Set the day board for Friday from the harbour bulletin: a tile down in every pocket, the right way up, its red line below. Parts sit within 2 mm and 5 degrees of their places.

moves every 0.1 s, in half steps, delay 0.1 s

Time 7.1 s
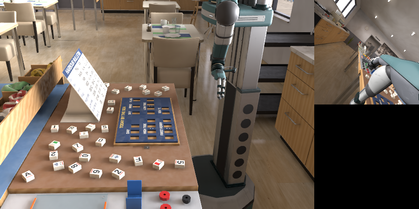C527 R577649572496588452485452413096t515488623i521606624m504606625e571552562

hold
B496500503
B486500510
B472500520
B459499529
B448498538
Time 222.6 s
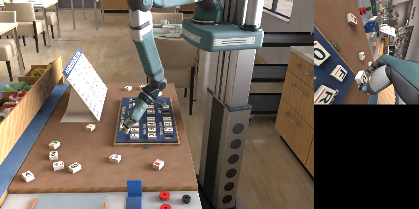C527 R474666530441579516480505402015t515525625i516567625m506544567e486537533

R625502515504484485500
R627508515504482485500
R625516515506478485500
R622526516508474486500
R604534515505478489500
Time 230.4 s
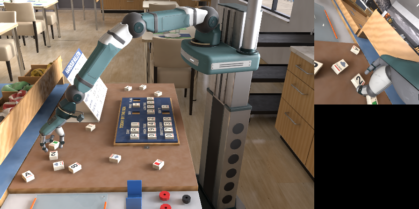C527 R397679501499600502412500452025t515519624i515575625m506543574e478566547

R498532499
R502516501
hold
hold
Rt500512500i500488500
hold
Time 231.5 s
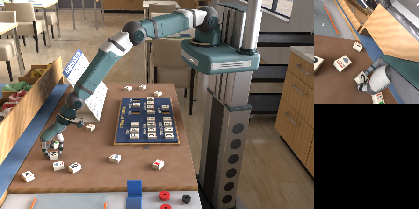C527 R397683501500600498410500457015t515525625i515567625m506543572e478570547

R500504508458558488500m500500497
R500504508451560490500
R501504511445560497500
R503506511441556502500m500500498
R506508510438550507500
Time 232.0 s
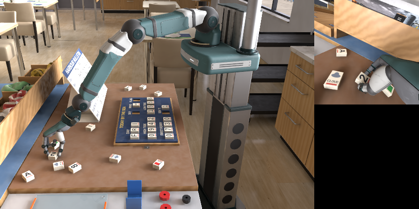C527 R397684501496590457400499507015t515525624i516567625m506543569e477569549

R506510508438542514500
R506510508443532517500
R505498505459520513500
R501480502479510507500
R510462509
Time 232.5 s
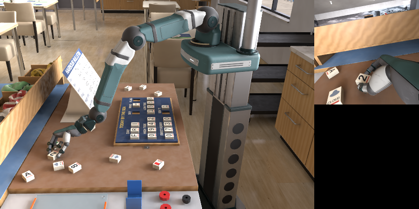C527 R397683502471561426407500537015t516526624i516567625m506543567e477576550

R528448527
R551444548502502499500
R573452566504504499500
R588466579505504497500
R594478587507506498500
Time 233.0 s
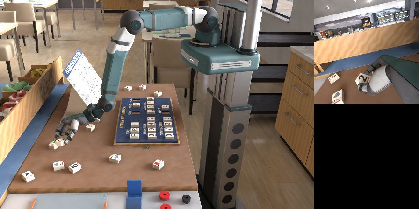C527 R409671514469561427408500539015t516526624i516567625m506543567e475555553

R595486589507506498500
R595490591505508497500
R595494589505508497500
R595498589505510497500
R595500589505510497500
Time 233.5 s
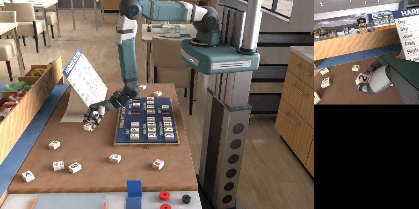C527 R433668537465565433411500546015t516526624i516567625m506543567e473548561

R597504592505512495500
R596508594505514495500
R595510596505518497500
R594518595505520497500
R594530593505522495500
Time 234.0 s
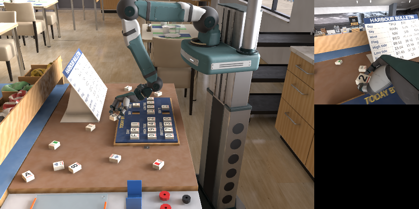C527 R458669562459569441418500558015t516526624i516567625m506543567e469555575

R582540577505520495500
R558544554502514499500
R531540530502508501500
R513528512
R503514505501502498500
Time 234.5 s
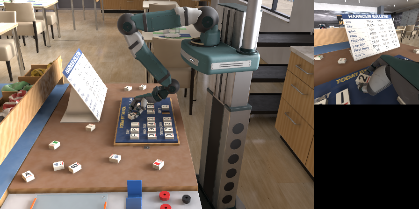C527 R473679576453572449426500568015t516526624i516567625m506543567e469572586

R499506502
hold
Rt499505499
hold
Rt500502500i500498500
R500500500t501500500i500499500
R500498500t500498500i500502500
R498496499t500496500i500504500
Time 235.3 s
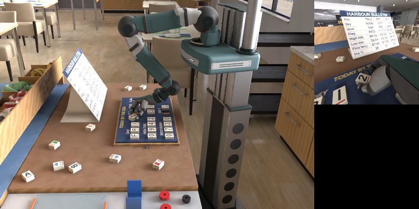C527 R474680577453572449427500568015t516525625i515568625m506543567e469572586

R498488499t500490500i500510500m500500502
R500474500m500500504
R499462502494504490500t500494500m500500505
R496452501487512473500t499498500m500500504
R496454501479520459500m500500503
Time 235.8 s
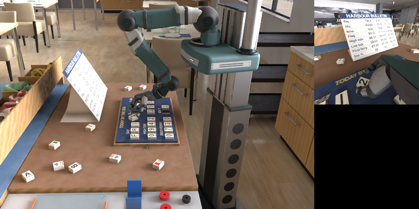C527 R473672577457574447430509571030t516515625i515578625m506543572e468559586

R496464501475526447500
R496474501477528442500
R496482501481530443500m500500501
R497486503485532442500
R495490503488532440500
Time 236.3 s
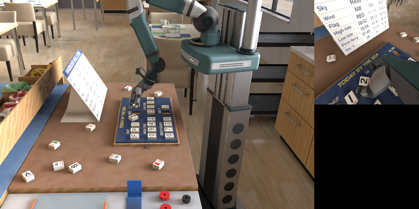C527 R473666577479578441465551579030t515515625i515578625m506543574e477526586

R493490502492534441500
R493492502494536440500
R493496502499538437500
R491498502504538435500
R492502498509538432500
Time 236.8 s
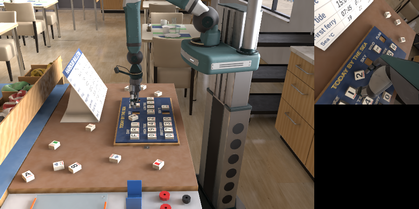C527 R473664577502581441523557579030t515515625i515578625m506543574e481518585

R491504495515538432500
R491510493522538431500
R491518495528536429500
R493526496528528437500
R494534498523518457500
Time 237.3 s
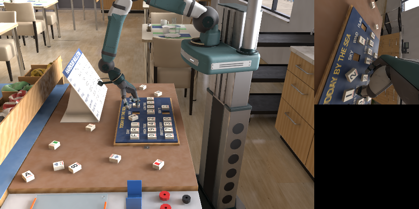C527 R472667576534581452570513570030t515515625i515578625m506543574e472538581

R498532499513510475500
hold
hold
R500500500500500500500
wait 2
R500520500
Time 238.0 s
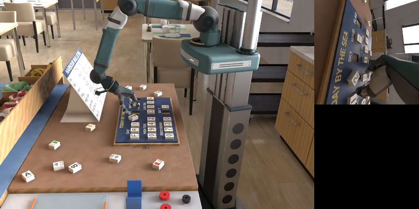C527 R472671576541579455574500567030t515515625i515578625m506543574e470547581

R502538499
R502540499
R500528500
R500516500
hold
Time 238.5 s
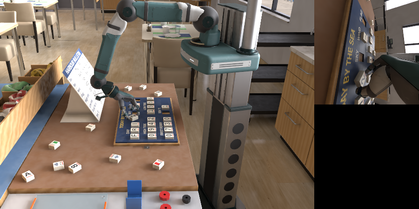C527 R472679576541579455574500567030t515515625i515578625m506543574e469555580

hold
hold
Rt500512500i500488500
Rt500513500
Rt500505500i500495500
Rt500503499i500497499m500500498
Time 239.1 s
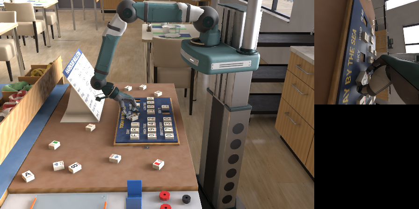C527 R472679576541579455574500567020t515522625i515571626m506543574e469555580

R502500501509506507500m500500497
R506498500522518519500t501507499i501494499m500500497
R507496496536530527500m500500497
R508496494545542532500m500500497
R509496492546544528500m500500497
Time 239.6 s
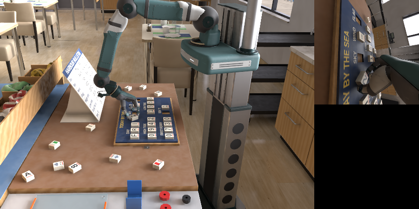C527 R472679576523591466583499555020t515522625i516571625m506543570e470546577

R507498491540542520500
R504490495530532513500
R501476498
R510458507503506503500
R532442518498504501500
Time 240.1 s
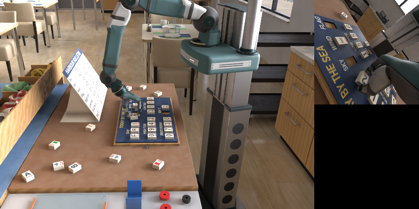C527 R473676576503599488595500531020t515522625i516571625m506543568e473537574

R560442531497506503500
R586458543496510505500
R604480550496514507500
R609496554496518507500
R608514551496522507500
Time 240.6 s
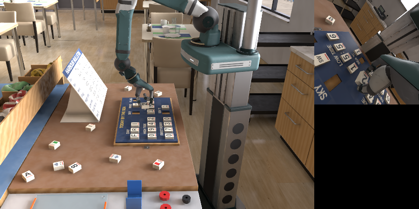C527 R493666586497599485597507522020t515522625i516571625m506543568e478523586

R603534546498526508500
R584546534500524506500
R553548519501518502500
R527538508500510500500
hold
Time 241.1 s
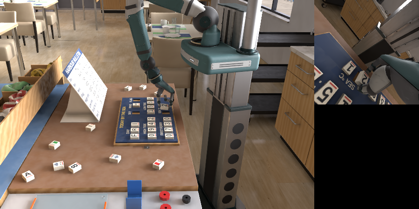C527 R513675595488598485599512503020t515522625i516571625m506543568e475534602

R501504498
hold
hold
R500500500
hold
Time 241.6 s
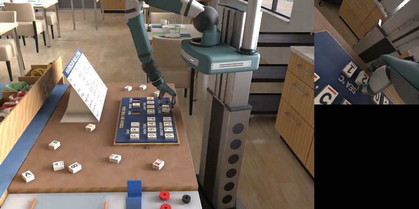C527 R514677595489598485599512502020t515522625i516571625m506543568e475534602

hold
hold
R499506496502500501500
R498510493504500501500i500494499m500501499
R499512496
R501510498
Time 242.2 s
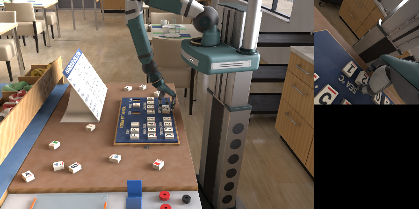C527 R514678595488598486599512503020t515522625i516571625m506544568e474536601

R505506495502500499500m500500499
R507504491505500497500
R502506492503500490500
R494510498501502484500
R491510502499502483500
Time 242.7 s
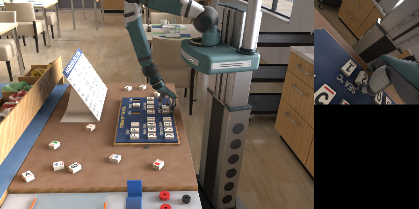C527 R514679593493599488600507502020t516521625i515570625m506544566e473539597

R491508504497500489500
R493506502497500495500
hold
hold
Rt500504499i501495499
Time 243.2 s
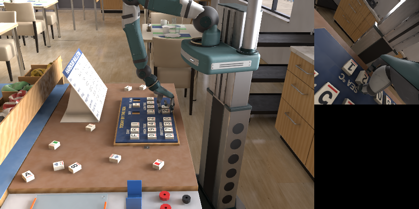C527 R513680594500599487600500502020t515523625i515572625m506544566e472540598

R498506501500502500500t500501500i500498500
R498504501t500499500i500501500
R498498501t500496500i500503500
R498486499t501494500i501505500
R498466501498500501500t501490500i501509500m500500504
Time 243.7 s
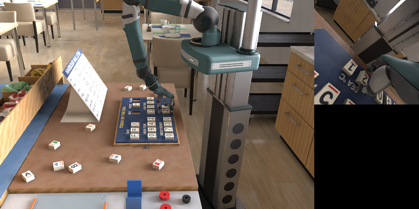C527 R513679594500599487600500501023t515521624i515574625m506544566e473539598

R488440513490494512500t500493500i500507500m500499505
R473422530478486525500i500503500m500500506
R450420552469468543500m500500504
R431428576468450560500
R419446587478434564500
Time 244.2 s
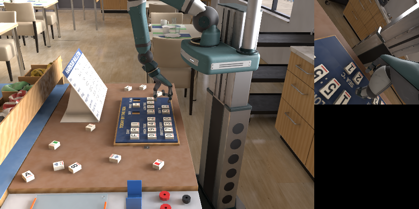C527 R505662601481593469596525515034t515513624i515581626m506544573e489515612

R415462588491422560500m500500501
R410472583504416553500
R406478581514412548500
R401482584521410541500
R396484587529410537500
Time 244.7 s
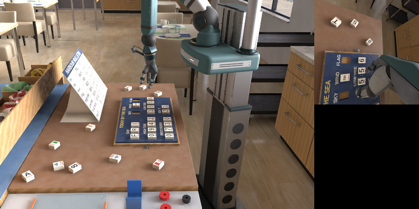C527 R484653621470580448549560563034t515513624i515581626m506544574e500507621

R391488590535412531500
R389494589539416524500
R390496587540422520500
R392498586541430516500
R391504583538438511500
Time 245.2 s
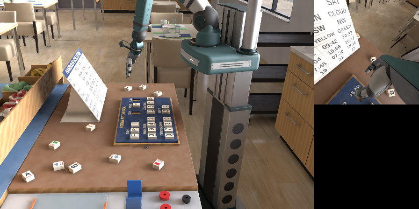C527 R455650647490591459467536588034t515513624i515581626m506544574e498512626

R389512583537446508500
R385518582533454507500
R385522582531462507500
R390528581526470505500
R394534580522476504500
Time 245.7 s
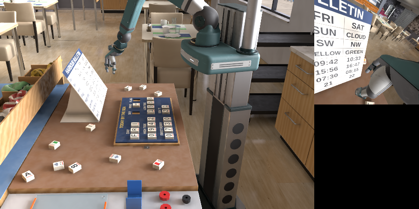C527 R427654670497599486431509572034t515513624i515581626m506544574e490529632

R403544577516484502500
R414552569512490503500
R430562557508494502500
R446566545
R465566528
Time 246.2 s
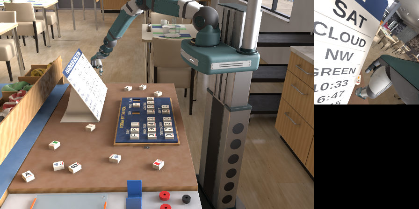C527 R406666689498600496423501564034t515513624i515581626m506544574e485559636

R480560513
R491538504
R496518499
R499504498
hold
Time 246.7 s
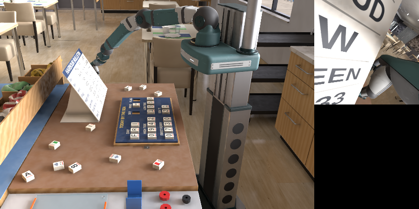C527 R402676693498600497423501564034t515513624i515581626m506544574e485572636

hold
hold
hold
R514478510494510500500
R534456528484524499500
R565450556470550498500
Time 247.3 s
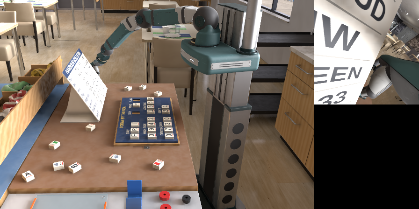C527 R404673694497600494426502568034t515513624i515581626m506544574e486566638

R589462573457568496500
R583476567462564495500
R561488550472550496500
R532496526484528498500
R514498510
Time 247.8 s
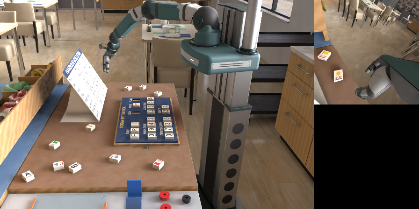C527 R421665707489594468466527590034t515513624i515581626m506544574e493563646

hold
hold
hold
R486494490506486500500
R469490477515472500500
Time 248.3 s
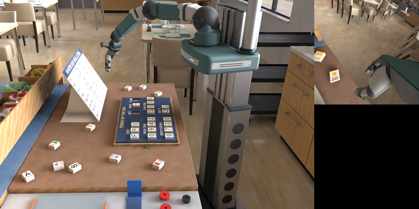C527 R422665707489594468467527590034t515513624i515581626m506544574e493562646

R449496461525456501500
R438510449531444501500
R433528444535440500500
R434540446535444502500
R451546459527460501500
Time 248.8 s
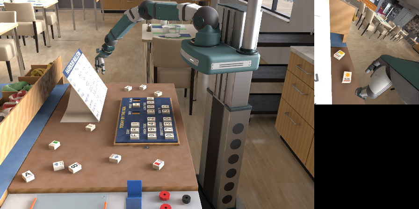C527 R408668697500599490430507571034t515513624i515581626m506544574e487565638

R472544475516478501500
R489528488506490502500
R497510495502498501500
hold
hold
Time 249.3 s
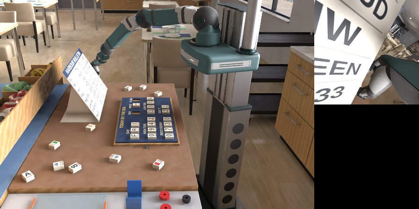C527 R403675693500600500420500560034t515513624i515581626m506544574e485571636

hold
R516478509492510498500
R538460519481522493500
R575456538463544485500
R602470550452562478500
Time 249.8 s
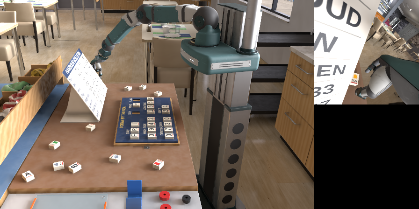C527 R408670695503600491427508568034t515513624i515581626m506544574e486566638

R595482548456560479500
R571492535468546482500
R540498520482526489500
hold
hold
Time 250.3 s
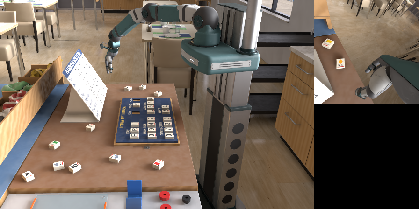C527 R426667703506592461461538584034t515513624i515581626m506544574e493566646

hold
hold
R476492489511482505500
R449488475523464513500
R414504459540444520500
R398530450550436522500
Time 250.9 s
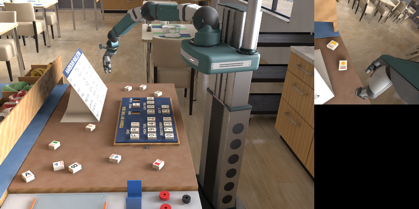C527 R421666701507595469449530581034t515513624i515581626m506544574e491563644

R415550455543448518500
R446554470528468512500
R475536485513486506500
hold
hold
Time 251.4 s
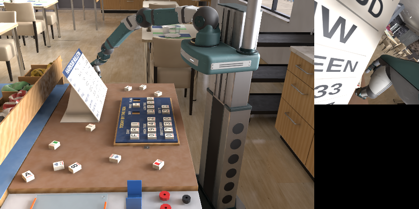C527 R403676694501600500420500560034t515513624i515581626m506544574e486571637

hold
R498500499
hold
hold
hold
R513480512496508499500
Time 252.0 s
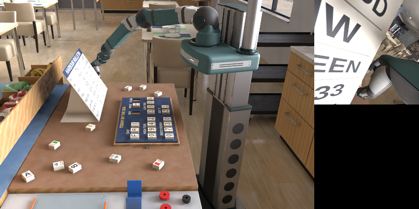C527 R403676694500600500420500560034t515513624i515581626m506544574e486571636

R529460529488518499500
R557456556476538497500
R577468574468552495500
R573480571470550496500
R556490553476538495500
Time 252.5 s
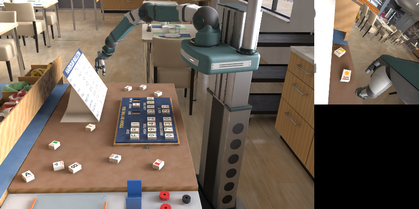C527 R413668703500599485437512577034t515513624i515581626m506544574e490565642

R531496530488522497500
R511500512496508499500
R503500503
hold
hold
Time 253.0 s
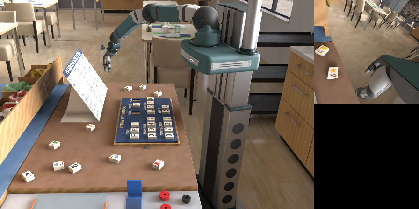C527 R421667710498597474452521585034t515513624i515581626m506544574e493566646

hold
R497492495501504504500t500502500i500498500
R493488488503510511500t500506500i500495500m500500497
R488488476504520522500t500502500i500498500m499500500
R483496466505528535500t500506499i500495499m500500498
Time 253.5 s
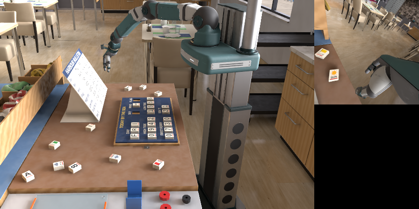C527 R419665707488596477457516589029t515516625i515578626m506544573e493559645

R477506456506532545500t500499500i500501500m500500502
R474518451504534553500t500499500i500501500
R470532446498534558500
R467544447495530561500
R475552456495522548500
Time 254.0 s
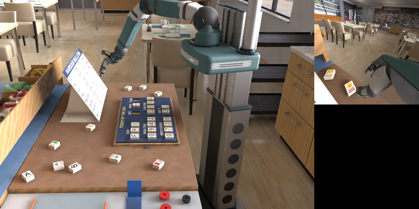C527 R411669697445582487479501598029t515516624i515578625m506544574e490555642

R485552471497512532500
R493534488499506516500
hold
hold
R501500498
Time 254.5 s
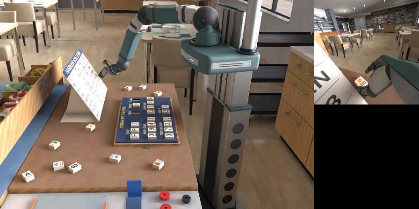C527 R408677692428569491487500599030t515516624i515578625m506544574e487568639

hold
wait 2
R484510504499502504500
R469518508498502508500
R474524505
R491522504
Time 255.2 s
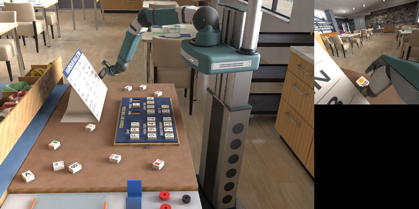C527 R404679693426567491488500599030t515516624i515578625m506544574e487575638

R501524502
R501524502
R500516500
hold
R500498500501500502500
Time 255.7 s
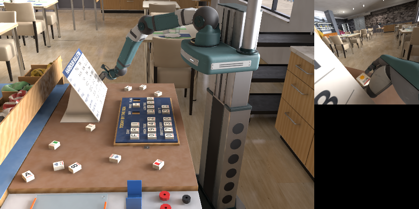C527 R403684693426567491488500599030t515516624i515578625m506544574e488580638

hold
hold
Rt500506500i500494500
Rt500512500i500488500
Rt500512500i500488500
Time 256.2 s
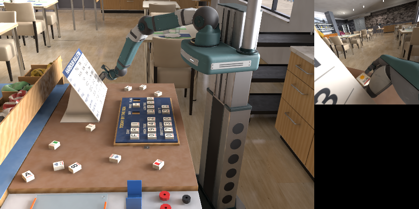C527 R403684693425566491488500599025t515519624i515575625m506544574e488580638

Rt500511500i500489500
Rt500500499i500498499m500500499
Rt500501499i501497499m500500497
R500500500499498496500
R498496501504490480500t500508499i500493499m500500497
